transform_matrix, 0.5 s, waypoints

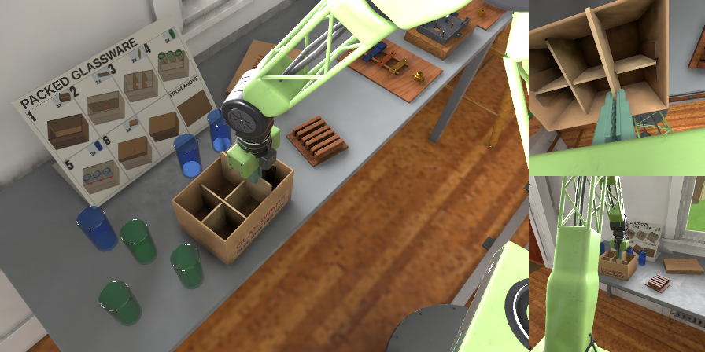R 705 128 125, 0 0 -100, -5 -100 0, 3. Base. Camera 390 540 907, 32 -46 -83, -81 -59 1
matrix: 0.999 -0.055 0.000 0.705 -0.055 -0.999 -0.002 0.128 0.000 0.002 -1.000 0.125; gripper: 0.003
base: 0.000 0.000 0.000

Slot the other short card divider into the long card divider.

matrix: 0.999 -0.055 0.002 0.705 -0.055 -0.999 -0.001 0.128 0.002 0.001 -1.000 0.081; gripper: 0.000
